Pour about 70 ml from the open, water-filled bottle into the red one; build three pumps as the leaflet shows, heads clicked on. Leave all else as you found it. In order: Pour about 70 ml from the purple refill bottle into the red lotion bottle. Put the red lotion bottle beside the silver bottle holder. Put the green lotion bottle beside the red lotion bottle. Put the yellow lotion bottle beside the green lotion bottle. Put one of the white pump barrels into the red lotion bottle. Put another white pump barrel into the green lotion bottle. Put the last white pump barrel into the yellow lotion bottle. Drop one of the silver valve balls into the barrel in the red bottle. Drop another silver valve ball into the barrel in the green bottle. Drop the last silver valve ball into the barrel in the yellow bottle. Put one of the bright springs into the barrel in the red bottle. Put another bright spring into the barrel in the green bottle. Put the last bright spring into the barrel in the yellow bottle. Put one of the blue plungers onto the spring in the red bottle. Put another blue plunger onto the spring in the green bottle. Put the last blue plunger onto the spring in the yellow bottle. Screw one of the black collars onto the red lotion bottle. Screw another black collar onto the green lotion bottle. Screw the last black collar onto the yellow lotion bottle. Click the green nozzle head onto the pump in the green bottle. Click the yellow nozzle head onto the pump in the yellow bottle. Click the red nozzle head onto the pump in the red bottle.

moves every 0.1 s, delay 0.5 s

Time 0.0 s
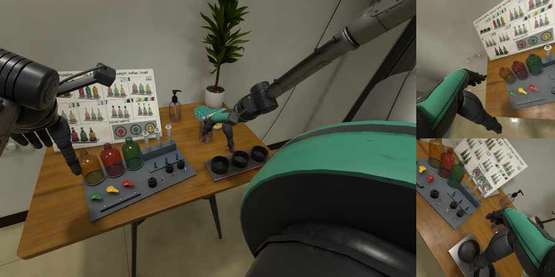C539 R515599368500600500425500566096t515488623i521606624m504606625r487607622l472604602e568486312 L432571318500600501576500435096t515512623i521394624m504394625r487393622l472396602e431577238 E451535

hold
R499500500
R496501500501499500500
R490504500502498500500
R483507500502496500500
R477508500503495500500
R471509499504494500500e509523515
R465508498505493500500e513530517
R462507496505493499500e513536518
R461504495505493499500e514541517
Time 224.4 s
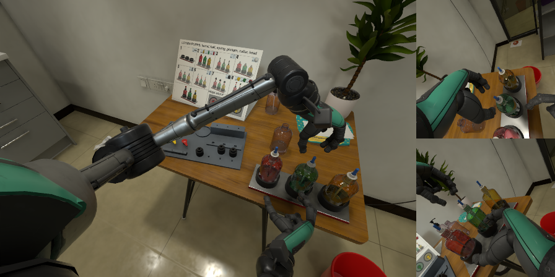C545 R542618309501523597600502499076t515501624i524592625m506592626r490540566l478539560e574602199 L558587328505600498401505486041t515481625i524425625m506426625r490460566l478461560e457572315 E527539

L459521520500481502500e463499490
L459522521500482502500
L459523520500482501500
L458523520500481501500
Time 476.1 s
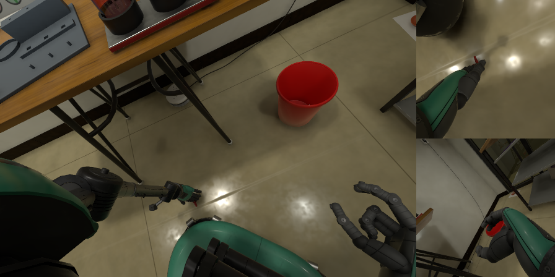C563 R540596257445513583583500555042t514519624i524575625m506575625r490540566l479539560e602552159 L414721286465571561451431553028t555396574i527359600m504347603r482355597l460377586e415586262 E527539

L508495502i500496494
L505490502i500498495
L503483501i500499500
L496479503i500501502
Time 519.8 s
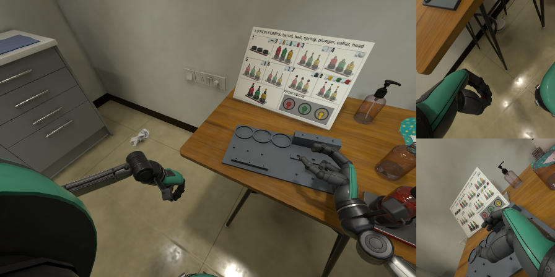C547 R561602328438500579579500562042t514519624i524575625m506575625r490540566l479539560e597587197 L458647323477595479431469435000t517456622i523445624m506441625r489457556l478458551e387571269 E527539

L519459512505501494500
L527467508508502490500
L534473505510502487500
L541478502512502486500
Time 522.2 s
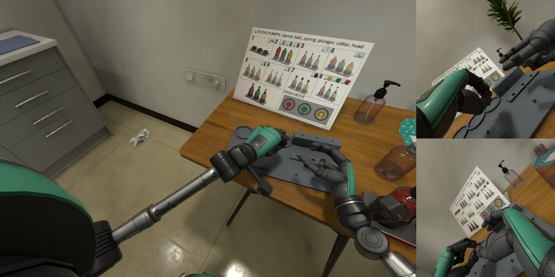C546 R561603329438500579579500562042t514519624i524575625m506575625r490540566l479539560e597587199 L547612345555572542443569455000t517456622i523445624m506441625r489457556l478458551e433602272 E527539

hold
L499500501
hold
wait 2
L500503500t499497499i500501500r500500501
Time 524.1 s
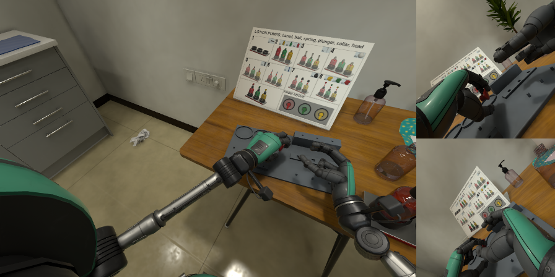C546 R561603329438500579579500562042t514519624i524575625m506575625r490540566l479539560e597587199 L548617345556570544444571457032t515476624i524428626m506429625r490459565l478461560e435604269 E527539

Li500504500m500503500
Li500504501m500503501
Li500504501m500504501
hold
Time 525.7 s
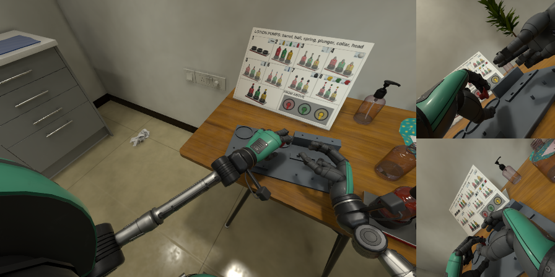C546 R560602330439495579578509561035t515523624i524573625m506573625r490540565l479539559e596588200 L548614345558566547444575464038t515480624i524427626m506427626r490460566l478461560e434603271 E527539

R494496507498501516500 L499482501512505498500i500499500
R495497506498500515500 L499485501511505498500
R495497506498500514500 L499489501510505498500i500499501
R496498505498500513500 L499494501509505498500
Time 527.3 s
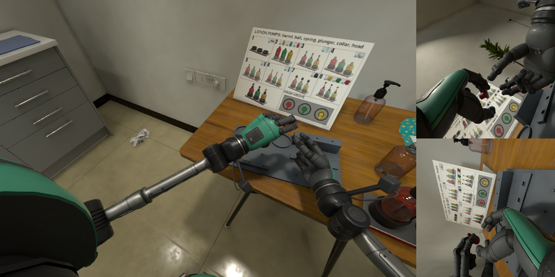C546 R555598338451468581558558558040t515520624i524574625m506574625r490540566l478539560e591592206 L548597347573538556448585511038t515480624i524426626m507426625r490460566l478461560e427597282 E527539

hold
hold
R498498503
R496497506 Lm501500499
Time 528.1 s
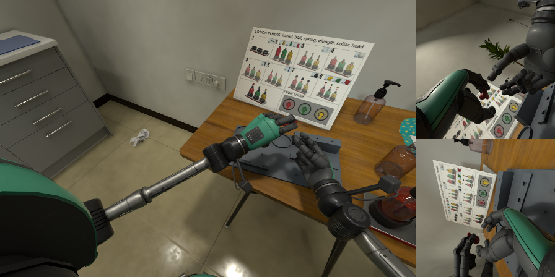C546 R555598338451468581558557558040t515520624i524574625m506574625r490540566l478539560e591592206 L548596347573538556448585511038t515480624i524427626m506427626r490460566l478461560e427597282 E527539

R497498506 Li500499499
R498498504
R498499502
hold
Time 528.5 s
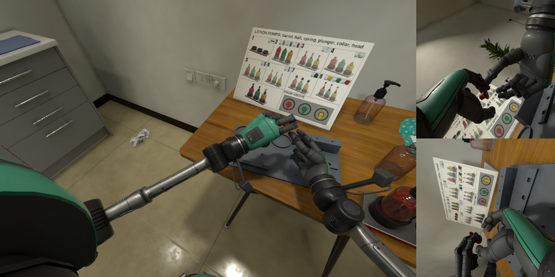C547 R553597341451468581558558558040t515520624i524574625m506574625r490540566l478539560e591592210 L548596347573538556448585511038t515480624i524427626m506427625r490460566l478461560e427597282 E527539

hold
Li500500501
hold
R499499502 Lm500500501
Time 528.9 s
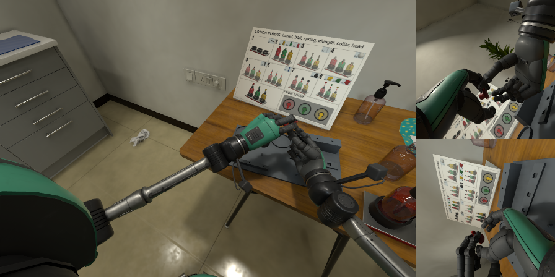C546 R552596344451468581558557558040t515520624i524574625m506574625r490540566l478539560e590592213 L548596347573538556448585510038t515480624i524427625m506427625r490460566l478461560e427597282 E527539

R497498504
R496497505 Li499501500
R497497505
R498497505
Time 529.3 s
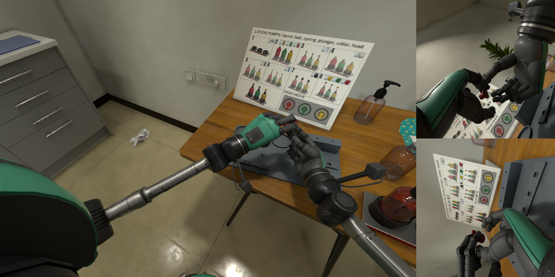C546 R551595344451468581558558558040t515520624i524574625m506574625r490540566l478539560e590592213 L548596347573538556448585511038t515480624i524426625m506426625r490460566l478461560e427597282 E527539

R498498503 Lm501501499
hold
hold
Rt500503500i500498500m500498500
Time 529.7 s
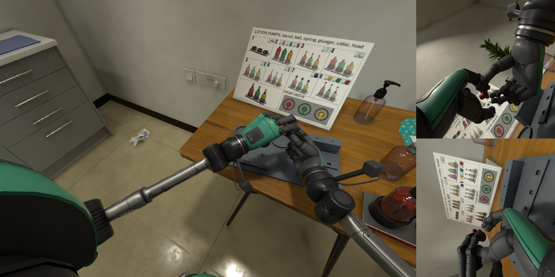C546 R550595345451468581558558558040t515520624i524574625m506574625r490540566l478539560e589592215 L548596347573538556448585511038t515480624i524426626m506426626r490460566l478461560e427597282 E527539

Rt500505500i500495500m500495500 Li501500500
hold
Rt500504500i500495500m500495500 Lm500499500
Rt500503500i500495500m500495500
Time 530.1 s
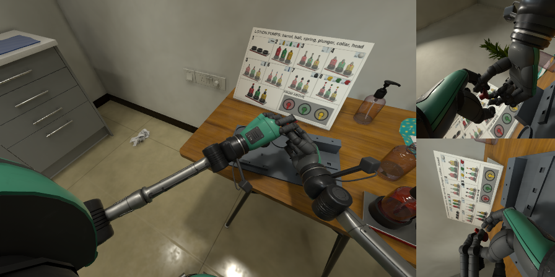C547 R550594347451468581558558558039t515520624i524574625m506574625r490540566l478539560e589592216 L548596347573538556448585510038t515480624i523427626m507427625r490460566l478461560e427597282 E527539

Rt500503500i500495500m500495500
Rt500504500i500495500m500495500 Li499500500
Rt500504500i500495500m500495500 Lm499500500
Rt500504500i500495500m500495500
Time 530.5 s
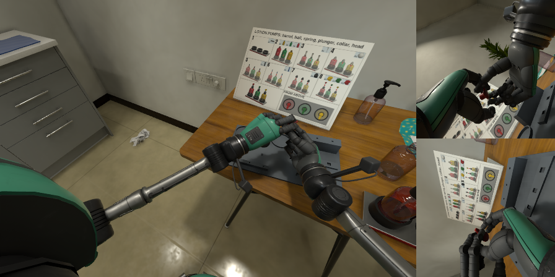C546 R550594347451468581558558558031t515524624i524570625m506570625r490540566l478539560e589592216 L548596347573538556448585510038t515480624i524427626m507427625r490460566l478461560e427597282 E527539

Rt500504500i500495500m500495500
Rt500499500i500495500m500501500
Rt500502499i500499499m500498499
Rt500507498i499498499m500496498r500500499l500500499
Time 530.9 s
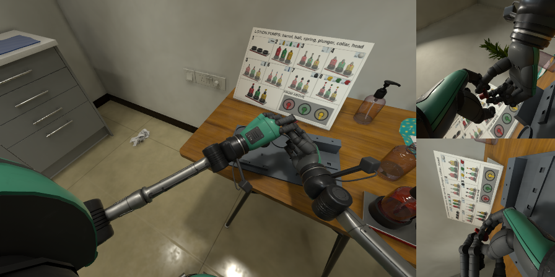C546 R550594347451468581558558558022t515527624i524564625m506564625r490540566l478539560e589591216 L548596347573538556448585511038t515480624i524427626m507426625r490460566l478461560e427597282 E527539

Rr500500497l501500497 Lm501500501
Rt500505499m500497499
Ri500497499r500500497l501500497 Lt500503500i500497499m501497500
Rr500500497
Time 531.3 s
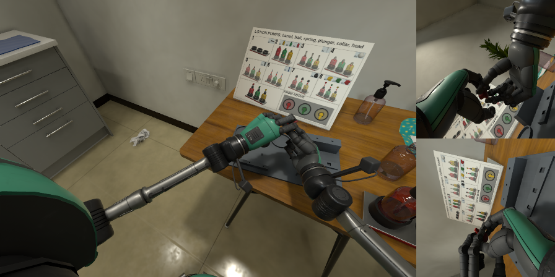C546 R550594347451468581558558558016t515529625i524560626m506561626r490540566l478539560e589591216 L548596347573538556448585511038t515480624i524427626m506426625r490460566l478461560e427597282 E527539

Rl500501498 Li500497499m501496500
R500500500 Li500497500
Rt501504499r500501499l500501499 Lt500503500i499496500m500495500
Li499495500m500494500
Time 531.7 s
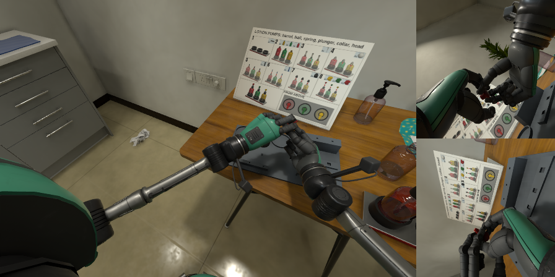C546 R550594347451468581558558558013t515532624i523559625m506559625r490540564l479539558e589591216 L548596347573538556448585511038t515480624i524426626m506426626r490460566l478461560e427597282 E527539

Li499495500m500494500
Rt500505499r500501499l500500499 Li500496501
Rt500504500 Lt500503500i500496501m500496500
hold
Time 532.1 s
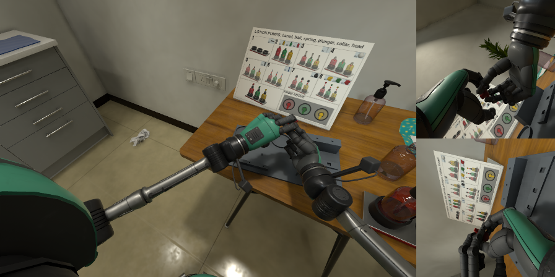C546 R550594347451468581558558558013t515531624i524559625m506559625r490540561l479540555e589591216 L548597347573538556448585510044t515482624i524424625m507424625r490460566l478461560e427597282 E527539

hold
hold
Li499500500m500501500
Li500501500m500502500
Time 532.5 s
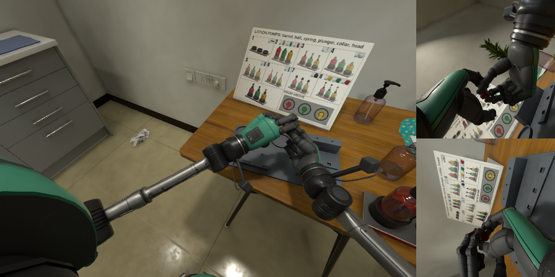C546 R550594347451468581558558558012t515532624i524559625m506559625r490541560l479540554e589591216 L548596347573538556448585511052t515485624i523418625m506418625r490460566l478461560e427597282 E527539

Lm500503500
Lt501504500i500497500m500498500
Lt501506500i500494500m500494500
hold
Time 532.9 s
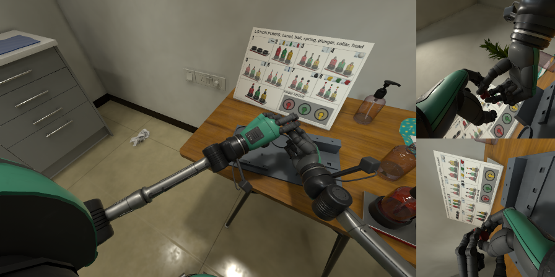C546 R550594347451468581558558558012t515532625i524559625m506559625r490542560l478540554e589591216 L548596347573538556448585511056t514488624i524416626m506416625r490460566l478461560e427597282 E527539

Lt500503500i500495499m500495500
Lt500503500i500496499m500495500
L500499499t500506500i499492499m500491500
L498499498t500503500i499496500m500498500
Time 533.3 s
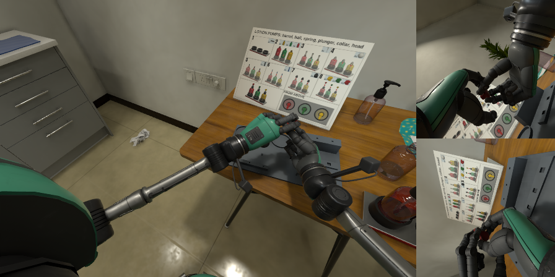C546 R550594347451468581558558558012t515532625i524559625m506559625r490542560l478540554e589591216 L548596347573538556448585511059t515490624i524416626m506416625r490460566l478461560e427597282 E527539

L495497496t500505500i500496500m500498500
L492496493i500500501
L488494490i500501500m500499500
L485491488i500502500
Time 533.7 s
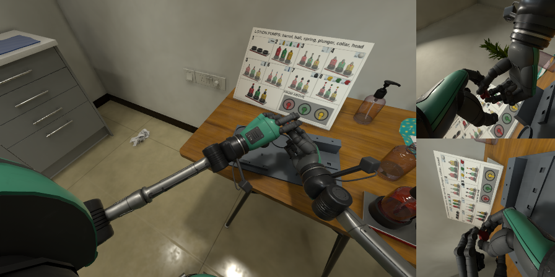C546 R550594347451468581558558558012t515532625i524559625m506559625r490542560l478540554e589591216 L548596347573538556448585511071t515495624i524409625m506409625r490460566l478461560e427597282 E527539

L483490487
L483491486
L487493490
L492496493
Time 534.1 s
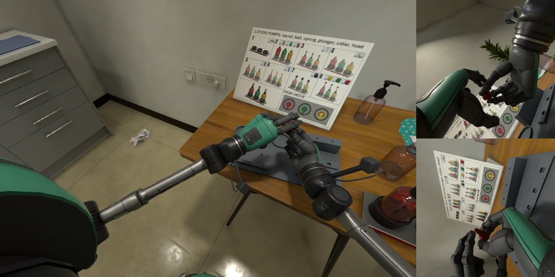C547 R550594347451468581558558558012t515532625i524559625m506559625r490542560l478540554e589591216 L545595345573538556448585511080t515500624i523404625m506406625r490460566l478461560e425597281 E527539

L496498497
hold
hold
L492496496
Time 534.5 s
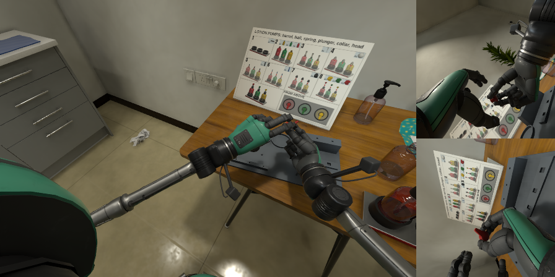C546 R550594347451468581558558558012t515532625i524559625m506559625r490542560l478540554e589591216 L538592339573538556448585510080t515501624i523406625m506406625r490460566l478461560e417595277 E527539

L482493491
L472490487
R500498500501500499500 L468489485499500499500
R500495500502498496500 L475493490495500498500
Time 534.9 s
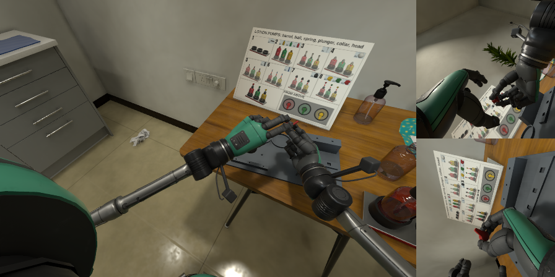C546 R550594347451468581558558558012t515532625i524559625m506559625r490542560l478540554e589591216 L537591338573538556448585511080t515501624i523406625m506406625r490460566l478461560e415595275 E527539

R501491501503496493500 L486498498491499497500
R502486502504494489500 L495500502492499498500
R503483502505492486500 L499501502495499499500
R503482501505491485500 L501505505492499498500
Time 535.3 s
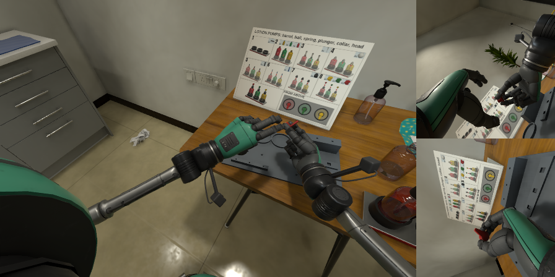C546 R550594347451468581558557558012t515532625i524559625m506559625r490542560l478540554e589591216 L529588334573538556448585511080t515501624i523406625m506406625r490460566l478461560e409592272 E527539

R502483501505491485500 L503509510486498497500
R502483501505491485500 L505511511483499496500
R503485500505491484500 L505511509482499496500
R503486499506491484500 L507511505481499496500
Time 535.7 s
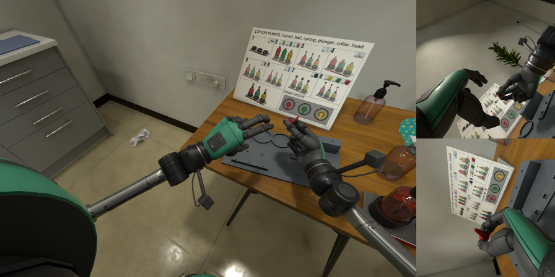C547 R550590347442471576560547564012t515532625i524559625m506559625r490542560l478540554e592589217 L523587333574541553450587502080t515501624i523406625m506406625r490460566l478461560e402589267 E527539

R504486498506491485500 L508511503481500497500t500498500i500502500m500502500
R503487496505491485500 L510511501482501497500t500495501i500504501l501500499
R504488496505492484500 L511512500482501497500t500498500i500503500m500502500l501500500
R503490496506492484500 L513512499482501497500t500496500i500503500m500502500
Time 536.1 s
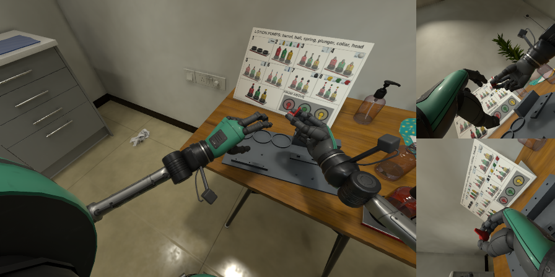C546 R550583347428480566560529575012t515532625i524559625m506559625r490542560l478540554e598583218 L525591336575548546454588484080t515501624i523406625m506406625r490460566l478461560e405590269 E527539

R504490495506491484500 L515512497482502497500t500490500i500505500m500505500r500500498l500500498
R504491494505491484500 L517511495482503497500t500498500i500502500m500504500r500500501l500501500
R506491494505492484500 L518511493481503498500t500495500i500504500m500504500r500499500l500500499
R506493494505492485500 L519511491482504498500t500501500i500501500r500500501l500500501
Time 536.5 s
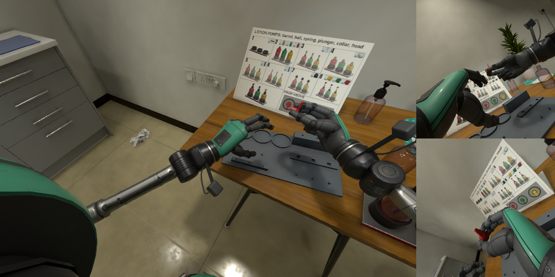C546 R551578345417493555554510583012t515532625i524559625m506559625r490542560l478540554e602579219 L528596337578554531459582461075t515498625i523409626m506407625r490460566l479461560e407591271 E527539

R506495493505492485500 L520511489482504497500t500496500i500502500m500502500
R506495492505491484500 L521510488482505497500t500487499i500507500m500507499r500500498l500500498
R507496491505491484500 L523510486482505498500t500498500i500504500m500504500r500500501l501500500
R508497491505491484500 L524509485483506498500t500496500i500504500m500504500r500500501
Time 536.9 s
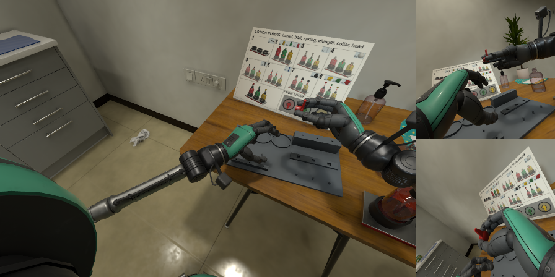C546 R552575343411509545544491589012t515532625i524559625m506559625r490542560l478540554e604576218 L535601335581556514460571442065t515492625i523413625m506412625r490460565l479461559e411592275 E527539

R509498491505492485500 L525508483483506498500t500503500l500500501
R509498491504492485500 L526507483483507498500t500498500
R510498490504491484500 L527507481483507498500t499500500i500502500m500502500
R511498489504491484500 L527506481483508497500t500498500m500501500
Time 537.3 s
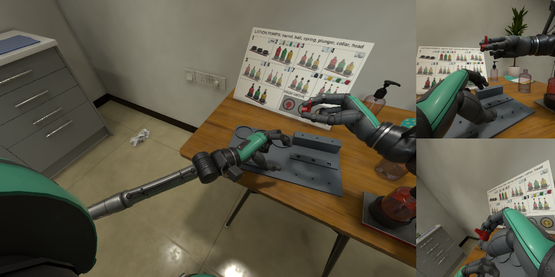C546 R555574340410526535529476593012t515532625i524559625m506559625r490542560l478540554e605575218 L544606329584554493459555428052t515484624i523418625m506417625r490460565l479461558e416593281 E527539

R511499488504491484500 L528504479483508497500t500492499i500504500m500504500r500500498l500500499
R512500488504491484500 L528503479483508498500t500500499i501500500m501500500r500500499l501500500
R513501488504491484500 L528502477484508498500t500493499i500504500m500504500r500500499l501500500
R514501487504491485500e507488498 L528501478484509498500t500503500i500501500m500501500r500500501l500500501
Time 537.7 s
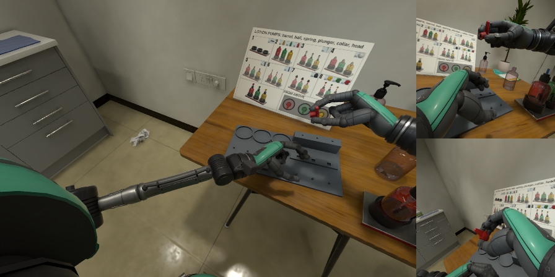C546 R559574335414544527512465593011t515532624i524559625m506559625r490542560l478540554e607572217 L555609321584547473453538420050t515485625i523420625m506419625r490460566l479461559e422592288 E527539

R515502486503490485500 L527501478484509497500
R517502485503490484500 L524500482486508498500i500499500
R517502485503490484500t501504498m500499500 L521499482488507499500
R517501484502490484500 L516498486491506499500
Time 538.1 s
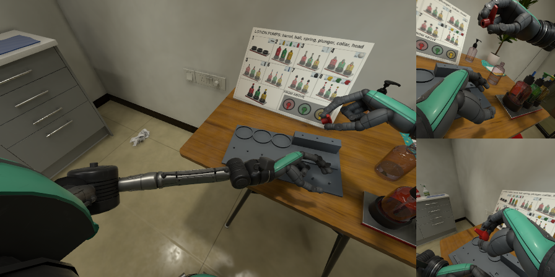C547 R563574331422560521493460591011t515532624i524559625m506559625r490542560l478540554e609568216 L566610312581536455445522419043t515480624i524423625m506422625r490460565l479461559e431587299 E527539

R517502484502490485500 L511498490494504499500
R519502483502490485500t500502500 L505498495
R520502482501490485500l500500501 L501499497499501500500
R521501481501490484500i499497500r500500501
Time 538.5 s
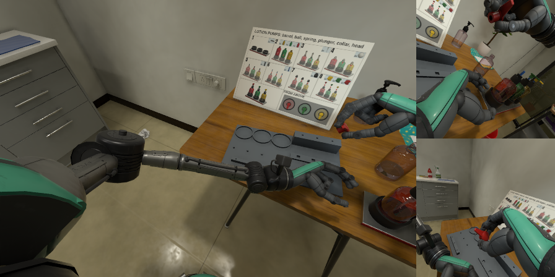C547 R571576324437577514469459586011t515533624i524558625m506559625r490542560l478540554e612564215 L578610301575520437435505424045t515483624i524424625m506423625r490460566l478461560e445575312 E527539

R522501480501489484500t500504499m500498499 L500500500
R523500479500489485500i499497499r499500500
R524499479500489485500t500505499i500496499m500497500l501500499
R524498477499489485500t501506499r500500498e505486492
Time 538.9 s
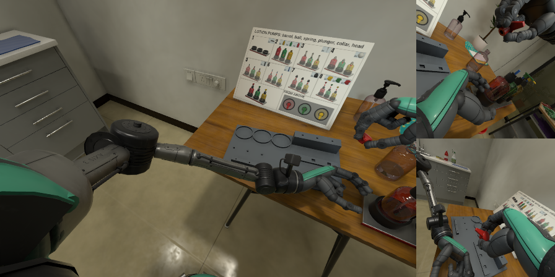C547 R579578317454588509449465579010t516533624i524558625m506559625r490542560l478540554e614560213 L582609297572514432431500427045t515483624i524423625m506423625r490460566l478461560e453571314 E527539

R524498476498489485500t501506498m500497499l500501498e505486491
R523497477498490487500t501507498i499496498m500496498r500501498e504488491
R520498479498491489500
R516498483498493491500i499496499
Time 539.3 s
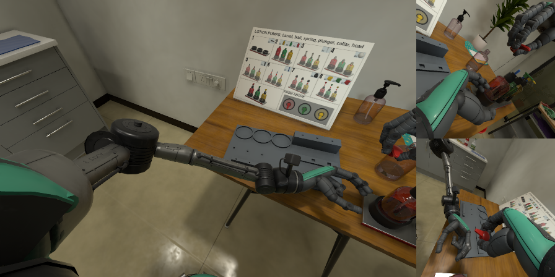C547 R589579309474596505432478569010t515533624i523557625m506559625r490542560l478540555e616556211 L582609297572513431431500428045t515483624i524423625m506423625r490460566l478461560e454571314 E527539

R510498488499495494500t500505499i499497500m500498500
R505498494r500500501l501500501
R502499498500499499500r500499501
Rt501505499l501499501
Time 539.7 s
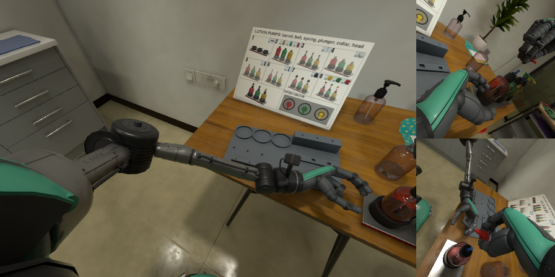C547 R600578299493600501419493559009t515534624i524557625m507558625r490542558l478541553e618551207 L582609297572514431431500428045t515483624i524423625m506423625r490460566l478461560e454571314 E527539

hold
hold
R498500500501502500500
R496501500503503500500
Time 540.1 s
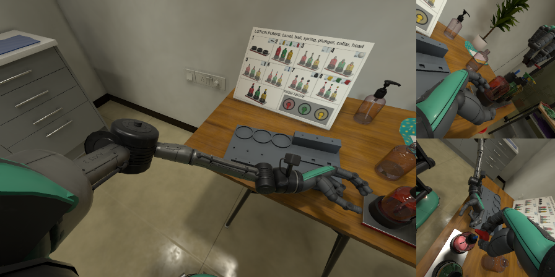C547 R604578295500600500416500554009t515533624i524557626m507558626r490542558l478541553e618549204 L582609297572514431431500428045t515483624i524423625m506423625r490460566l478461560e454571314 E527539

R496502500505503500500
R496504499506503501500
R496505499505503501500
R497506500504503500500
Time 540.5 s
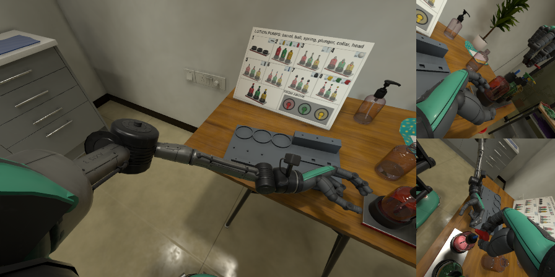C547 R604578295500600500416500554009t515533624i524557626m507558626r490541559l479540554e618549204 L582609297572514431431500428045t515483624i524423625m506423625r490460566l478461560e454571314 E527539

R498505500503502500500
R499504500502501500500
hold
R500500500501500500500
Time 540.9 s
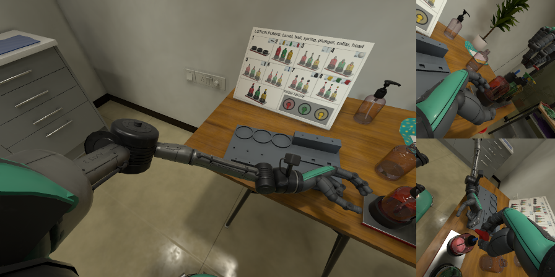C547 R602579295500600507418496557009t515533624i524557626m507558626r490541559l479540554e618549200 L582609297572514431431500428045t515483624i524423625m506423625r490460566l478461560e454571314 E527539

hold
hold
R501502499501499501500
R502505498502499502500
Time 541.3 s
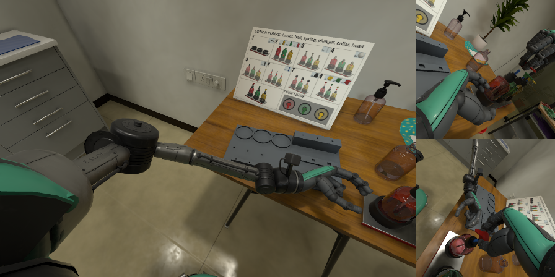C547 R601581295500599510420494559009t515533624i524557626m507558626r490541559l479540554e618549197 L582609297572514431431500428045t515483624i524423625m506423625r490460566l478461560e454571314 E527539

R501506498
R500505499
R500504499
R500503500
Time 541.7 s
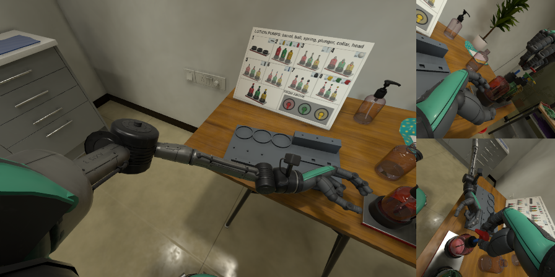C547 R601581295500599511420493559009t515533624i524557626m507558626r490541559l479540554e618548196 L582609297572514431431500428045t515483624i524423625m506423625r490460566l478461560e454571314 E527539

hold
hold
hold
Rt500502499i500499499m500499499
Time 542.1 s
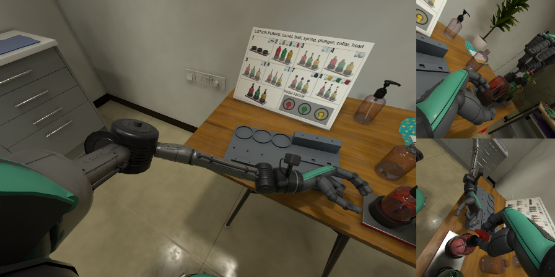C547 R602583295498599513419491558009t515533624i523557626m507558626r490541559l479540554e618549195 L582609297572514431431500428045t515483624i524423625m506423625r490460566l478461560e454571314 E527539

Rt500499500i500500501m500499500
Ri500501500m500501500
Rt500499500i500502500m500502500
Rt500498500i500503499m500503500
